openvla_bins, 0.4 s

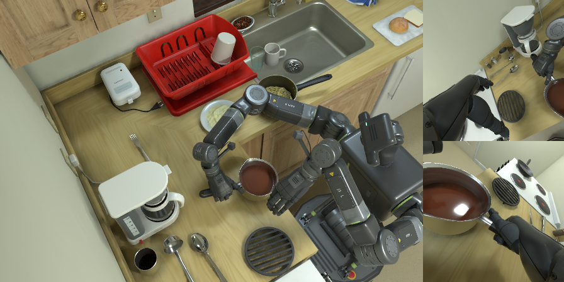R 47 198 1575, 0 43 90, 54 76 -36, 0, tips 65 96 79, 21 40 76, 5 43 76, -11 42 71, -28 41 67. L 232 172 1267, 6 53 85, 86 -46 22, 96, tips 15 12 123, 21 -106 124, 4 -106 125, -13 -107 122, -28 -104 102. Camera 1485, -6 -52 -85

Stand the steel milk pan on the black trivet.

128 128 127 121 132 124 0 128 128 128 128 128 128 128 128 128 128 128 128 128 128 128 128 128 128 128 128 128 255 128 128 128 128 128 128 128 128 128 128 128 128 128 128 128
